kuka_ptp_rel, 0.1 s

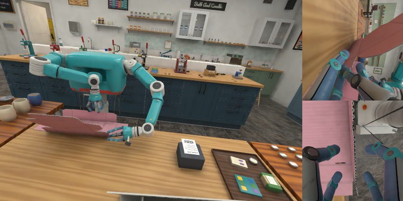R joints 96 10 -87 102 -92 75 158, 282 67 898, 0 0 -100, -68 73 0, 59, tips 0 -36 123, 36 0 123, 0 37 123, -36 0 123. L joints 57 55 -85 61 4 65 -77, 519 236 875, 9 -97 -21, 72 -8 69, 0, tips 0 -18 115, 17 0 130, 0 -24 132, -18 0 131. Torso joints 446. Base. Camera 1126 427 1387, -91 2 -41, -2 100 9

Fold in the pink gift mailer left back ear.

R: PTP_REL {A1 0.50, A2 0.17, A3 0.63, A4 0.05, A5 0.64, A6 0.45, A7 -0.09}
R: GRIP(59.1)
L: PTP_REL {A1 -0.08, A2 -0.44, A3 0.01, A4 -0.63, A5 -0.20, A6 0.54, A7 -0.30}
L: GRIP(0.1)
